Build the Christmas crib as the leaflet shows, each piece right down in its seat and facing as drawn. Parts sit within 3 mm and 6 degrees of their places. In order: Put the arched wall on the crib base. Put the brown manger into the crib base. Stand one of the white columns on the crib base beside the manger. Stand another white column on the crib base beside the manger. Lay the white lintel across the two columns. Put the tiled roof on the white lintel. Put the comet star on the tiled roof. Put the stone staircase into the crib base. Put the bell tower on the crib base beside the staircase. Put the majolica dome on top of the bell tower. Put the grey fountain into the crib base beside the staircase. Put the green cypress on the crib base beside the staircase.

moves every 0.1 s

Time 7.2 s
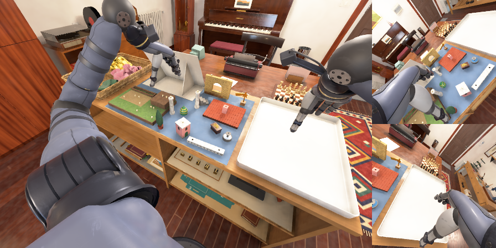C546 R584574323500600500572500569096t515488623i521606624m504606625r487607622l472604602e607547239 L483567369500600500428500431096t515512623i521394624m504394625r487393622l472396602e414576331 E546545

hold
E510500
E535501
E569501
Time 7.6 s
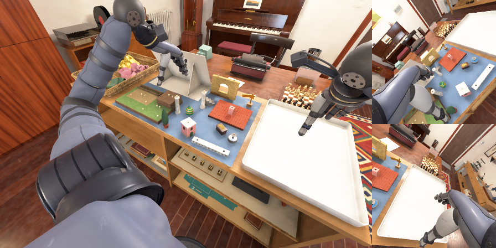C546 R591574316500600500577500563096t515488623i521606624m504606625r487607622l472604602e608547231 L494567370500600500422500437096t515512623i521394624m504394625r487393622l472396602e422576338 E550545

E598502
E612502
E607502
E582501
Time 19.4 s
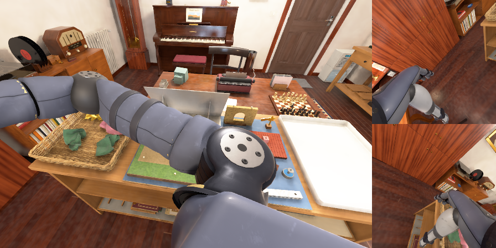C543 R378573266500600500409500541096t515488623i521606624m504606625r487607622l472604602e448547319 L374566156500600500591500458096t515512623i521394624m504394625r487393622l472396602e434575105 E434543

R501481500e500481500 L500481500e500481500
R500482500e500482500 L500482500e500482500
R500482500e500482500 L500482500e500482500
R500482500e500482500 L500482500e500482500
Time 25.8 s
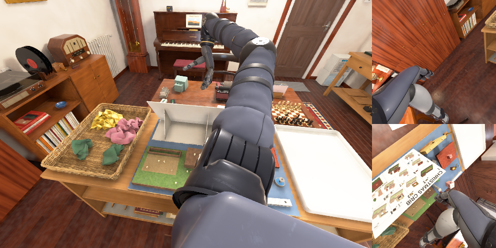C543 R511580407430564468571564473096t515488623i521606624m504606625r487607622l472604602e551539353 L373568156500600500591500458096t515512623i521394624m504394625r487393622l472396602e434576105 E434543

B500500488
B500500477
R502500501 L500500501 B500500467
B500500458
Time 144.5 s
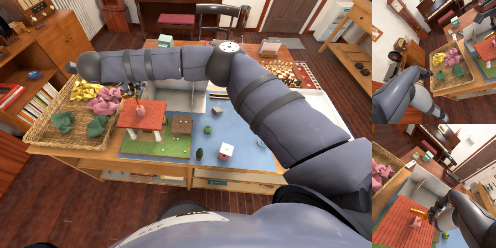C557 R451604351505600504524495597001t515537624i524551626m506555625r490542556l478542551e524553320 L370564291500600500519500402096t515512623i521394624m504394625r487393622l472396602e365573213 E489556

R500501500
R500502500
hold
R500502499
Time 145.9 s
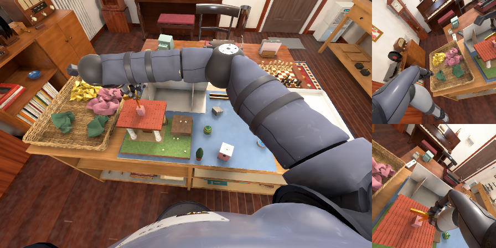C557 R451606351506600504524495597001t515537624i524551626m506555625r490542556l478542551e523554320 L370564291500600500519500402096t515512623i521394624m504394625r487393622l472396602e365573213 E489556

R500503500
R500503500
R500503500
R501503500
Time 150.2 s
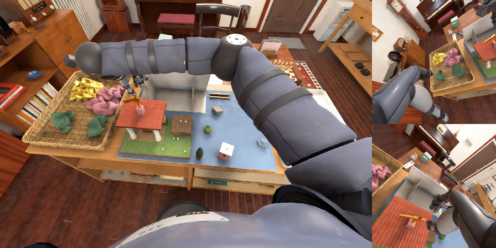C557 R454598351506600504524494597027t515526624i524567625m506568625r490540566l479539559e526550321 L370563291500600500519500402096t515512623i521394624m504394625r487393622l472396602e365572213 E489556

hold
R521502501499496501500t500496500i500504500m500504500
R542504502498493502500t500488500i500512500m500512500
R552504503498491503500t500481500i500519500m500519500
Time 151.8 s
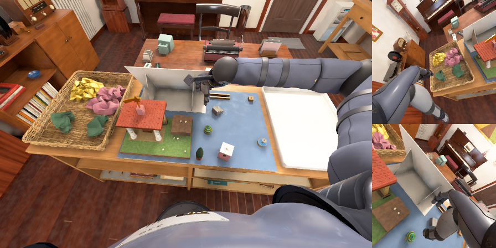C557 R521616359500600500474500597066t515506624i524587625m506587625r490540566l479539559e605557309 L370563291500600500519500402096t515512623i521394624m504394625r487393622l472396602e365572213 E489556

R543520511500490500500
R538524515500490500500e521501480
R531529519500491500500
R524532525500492500500
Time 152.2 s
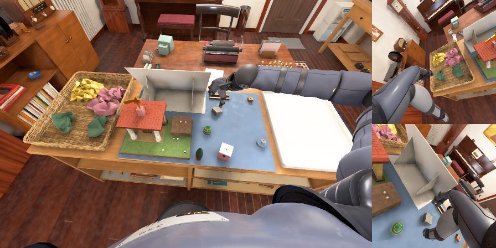C557 R537628365500600500460500592066t515506624i524587625m506587625r490540566l479539559e613560301 L370564291500600500519500402096t515512623i521394624m504394625r487393622l472396602e365573213 E489556

R519534528500492500500
R516533530500492501500
R515534530500493500500
R514536528501493500500
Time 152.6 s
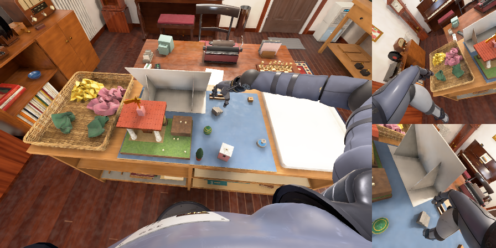C557 R545643377500600499449501586066t515506624i524587625m506587625r490540566l479539559e610564304 L370564291500600500519500402096t515512623i521394624m504394625r487393622l472396602e365573213 E489556

R510537525501493500500
R504542517e478519513
R499542509
R498527503
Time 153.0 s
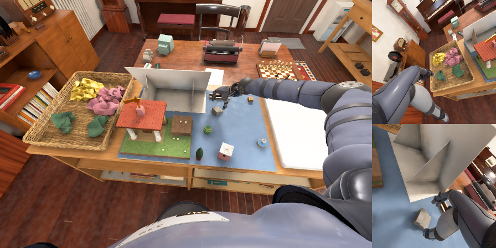C557 R548660385500600500444500583066t515506624i524587625m506587625r490540566l479539559e601572309 L370564291500600500519500402096t515512623i521394624m504394625r487393622l472396602e365573212 E489556

hold
hold
hold
hold
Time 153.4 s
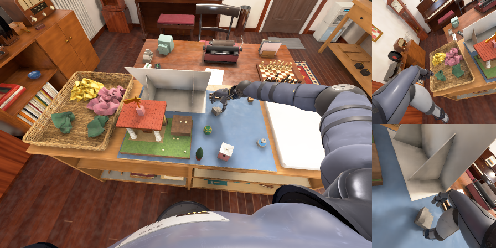C557 R547662385500600500444500583066t515506624i524587625m506587625r490540566l479539559e600573309 L370564291500600500519500402096t515512623i521394624m504394625r487393622l472396602e365573213 E489556

hold
R499500500
hold
hold
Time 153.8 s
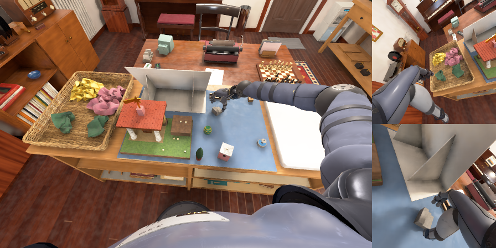C557 R547662385500600500444500583066t515506624i524587625m506587625r490540566l479539559e600573309 L370564291500600500519500402096t515512623i521394624m504394625r487393622l472396602e365573213 E489556

hold
hold
R500506501
R500512501
R501515500
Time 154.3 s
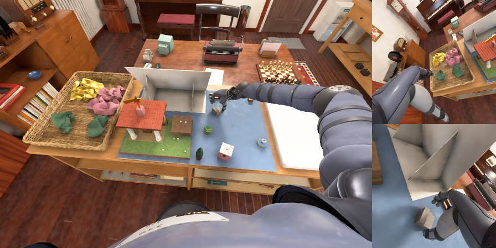C557 R547664386500600500444500583066t515506624i524587625m506587625r490540566l479539559e599575309 L370564291500600500519500402096t515512623i521394624m504394625r487393622l472396602e365573213 E489556

R502514500
R502514501
R501513500
R501508500
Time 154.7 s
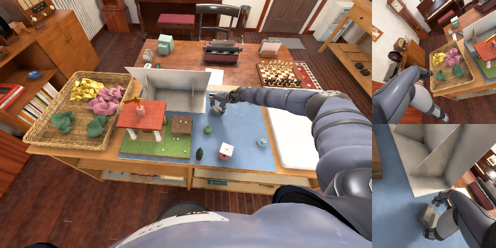C557 R548670386500600500444500583066t515506624i524587625m506587625r490540566l479539559e596579309 L370564291500600500519500402096t515512623i521394624m504394625r487393622l472396602e365573213 E489556

hold
hold
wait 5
Rt500505500i500495500m500495500
hold
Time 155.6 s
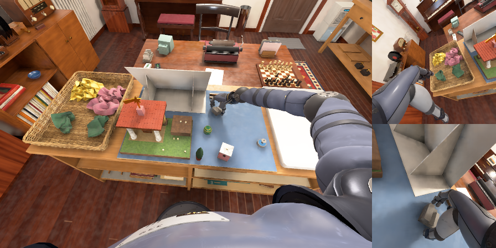C557 R548671386500600500444500583064t515507624i524586625m506586625r490540566l479539559e596579309 L370564291500600500519500402096t515512623i521394624m504394625r487393622l472396602e365573213 E489556

Rt500505500i500495500m500495500
Rt500504500i500495500m500495500
Rt500504500i500495500m500495500
Rt500504500i500495500m500495500
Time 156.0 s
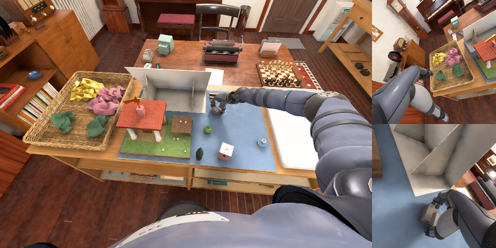C557 R548671386500600500444500583051t515513624i524579626m506579625r490540566l479539559e596579309 L370564291500600500519500402096t515512623i521394624m504394625r487393622l472396602e365573213 E489556

Rt500504500i500495500m500495500
Rt500504500i500495500m500495500
Rt500504500i500494500m500495500
Rt500504500i500494500m500495500
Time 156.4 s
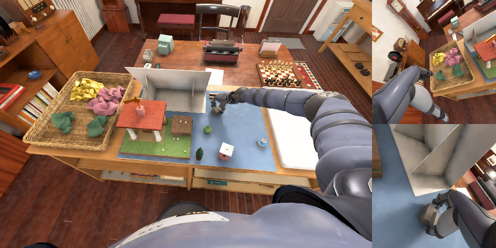C557 R548671386500600500444500583042t515516625i524573626m506573626r490540566l479539559e596579309 L370564291500600500519500402096t515512623i521394624m504394625r487393622l472396602e365573213 E489556

Ri499498500m500499500
Rt500510499i499497499m500498499r500500498l500500498
Rt501515497i499495498m500495498r500500497l501500497
Rt501515497i499494498m500494498r500500497
Rt501515497i499491498m500492498r500500497l501501497
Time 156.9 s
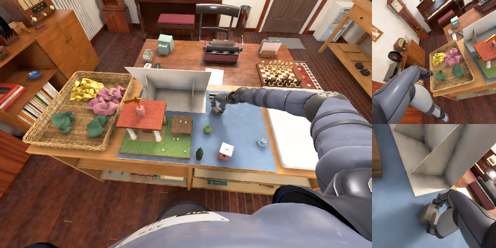C557 R548671386500600500444500583040t515519624i523573625m506573625r490540563l479539557e596579309 L370564291500600500519500402096t515512623i521394624m504394625r487393622l472396602e365573213 E489556

R500499500r500500497
Rr500500497l500500498
Rr500500497l500500498
hold
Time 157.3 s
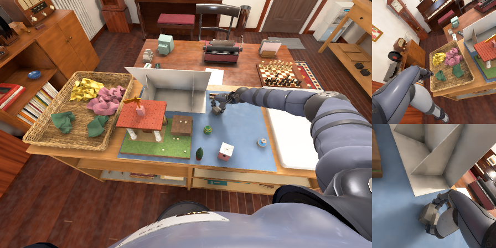C557 R548671386500600500444500583039t515518624i523572625m506573625r490540559l479540554e596579309 L370564291500600500519500402096t515512623i521394624m504394625r487393622l472396602e365573213 E489556

R501495500r500501497l500501498
R501487499
R502484497500503500500e509485500
R504489494500508500500r500501499l500501499
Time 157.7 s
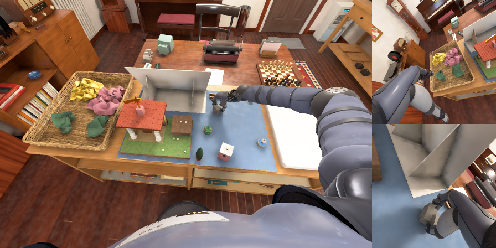C557 R549666385500600500447500585039t515518624i523572625m506573625r490541557l479541552e598576309 L370564291500600500519500402096t515512623i521394624m504394625r487393622l472396602e365573213 E489556

R505495492500512500500
R506499491499515500500
R506500491499517500500r499501499
R507499491500518500500
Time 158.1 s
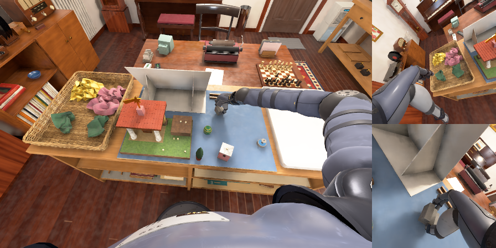C557 R551666381500600499468501595039t515518624i523572625m506573625r490542556l478542551e603575306 L370564291500600500519500402096t515512623i521394624m504394625r487393622l472396602e365573212 E489556

R507499490501518500500
R508500490500518500500
R507500490500517500500
R507499491500517500500e504503496
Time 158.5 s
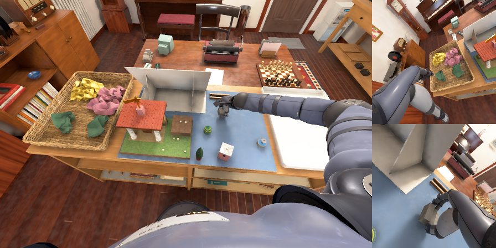C557 R555665377500600500494500600039t515518624i523572625m506572625r490542556l478542551e606579302 L370564291500600500519500402096t515512623i521394624m504394625r487393622l472396602e365573213 E489556

R507499491500518500500
R507499490500518500500
R507500489500517500500
R508500490500517500500
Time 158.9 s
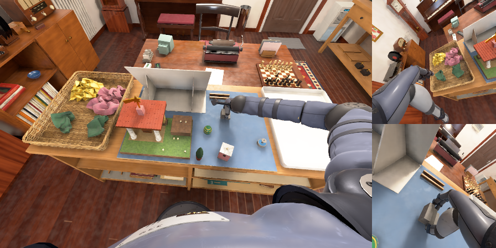C557 R558665373500600500520500598039t515518624i523572625m506572625r490542556l478542551e607580300 L370563291500600500519500402096t515512623i521394624m504394625r487393622l472396602e365572213 E489556

R508500490500517500500
R507500490500517500500
R507500490500518499500
R507500490499518499500e497501502
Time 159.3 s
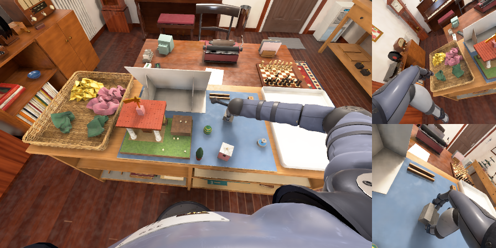C557 R561665368500600500546499589039t515518624i523572625m506572625r490542556l478542551e607582299 L370563291500600500519500402096t515512623i521394624m504394625r487393622l472396602e365572213 E489556

R507499490499517500500
R507499490500517500500
R507500490500517500500
R507500490500517500500
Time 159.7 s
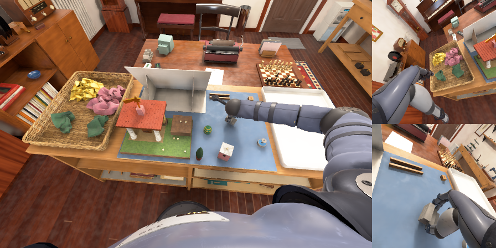C557 R564665364500600500567500574039t515518624i523572625m506572625r490542556l478542551e606584299 L370563291500600500519500402096t515512623i521394624m504394625r487393622l472396602e365572213 E489556

R507501491499517500500
R505501493499516500500
R504505495500512500500
R503513496
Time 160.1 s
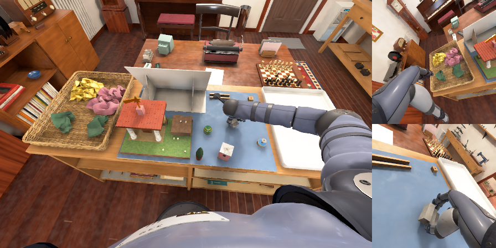C557 R567667361500600500581500559039t515518624i523572625m506572625r490542556l478542551e605586299 L370563291500600500519500402096t515512623i521394624m504394625r487393622l472396602e365572213 E489556

R502514497
R501507499
hold
R500500500i500492499m500492498r500501500
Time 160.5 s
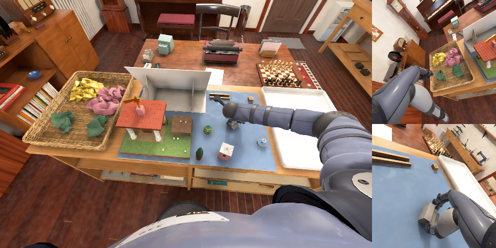C557 R567669361500600500581500559039t515518624i523572625m506572625r490542556l478542551e604588299 L370563291500600500519500402096t515512623i521394624m504394625r487393622l472396602e365572213 E489556

hold
hold
R500501500
R500502500
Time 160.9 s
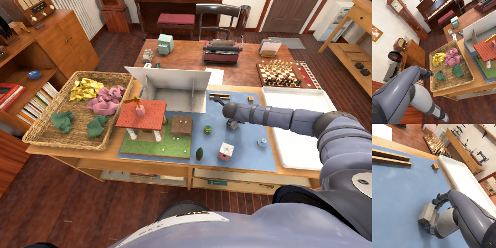C557 R567670361500600500581500559039t515518624i524572625m506572625r490543556l478542551e604588299 L370563291500600500519500402096t515512623i521394624m504394625r487393622l472396602e365572213 E489556

R500502500
R500501500
hold
R500500499
hold
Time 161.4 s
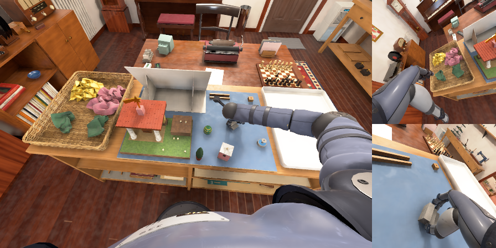C557 R567670360500600500581500559039t515518624i524572625m506572625r490543556l478542551e603588299 L370563291500600500519500402096t515512623i521394624m504394625r487393622l472396602e365572213 E489556

hold
Rt501508499i500496499m500496499
Rt500501500i500499500m500499500
Rt500499500i500502500m500502500
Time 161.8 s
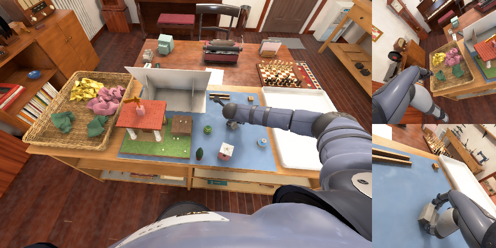C557 R567671360500600500581500559041t515517624i525573626m506573626r490543556l478542551e603588299 L370563291500600500519500402096t515512623i521394624m504394625r487393622l472396602e365572213 E489556

Rt500498500i500503500m500503500
Rt500497500i500504500m500504500
Rt500492500i500509500m500508500r500499502l500499501
Rt500492500i499510500m500510500r500498504l500499504
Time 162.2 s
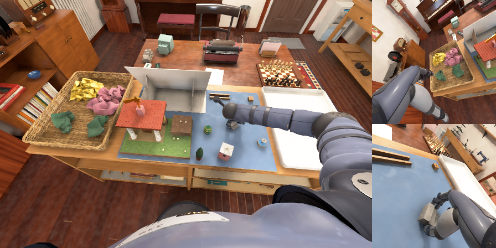C557 R567670360500600500581500559054t515511624i524580626m506580626r490542557l478541552e603588299 L370563291500600500519500402096t515512623i521394624m504394625r487393622l472396602e365572213 E489556

Rt500495500r500499503l500499503
Rr500499506l501499505
hold
Rr500499505l501499504
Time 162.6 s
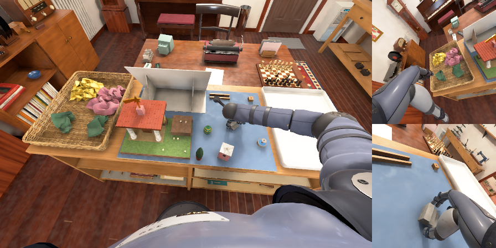C557 R567670360500600500581500559063t515508624i524585626m506585626r490540564l479540557e603588299 L370563291500600500519500402096t515512623i521394624m504394625r487393622l472396602e365572213 E489556

Rr500500502l500500502
Rr500500502
Rl500500501
hold
R500494500e500495502
R500484500
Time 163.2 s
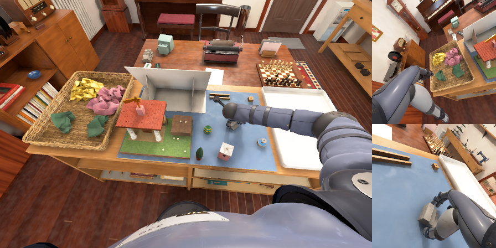C557 R567670360500600500580500559063t515508624i524585626m506586626r490540566l479539560e604588299 L370564291500600500519500402096t515512623i521394624m504394625r487393622l472396602e365572213 E489556

R500476500
R500474500
R500480500
R500491500
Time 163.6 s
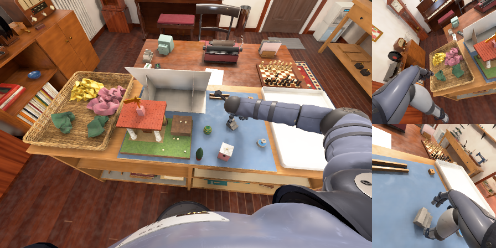C557 R567660361500600500580500559063t515508624i524585626m506586626r490540566l479539560e606584299 L370564291500600500519500402096t515512623i521394624m504394625r487393622l472396602e365573213 E489556

R500498500
hold
hold
R490484498500494500500
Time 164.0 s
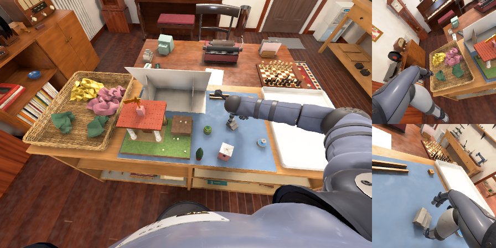C557 R566659360500600500580500560063t515508624i524585626m506586626r490540566l479539560e607584299 L370564291500600500519500402096t515512623i521394624m504394625r487393622l472396602e365573212 E489556

R480467497500487500500
R476461497500485500500e505483505
R476462496500485500500
R474463496500486500500
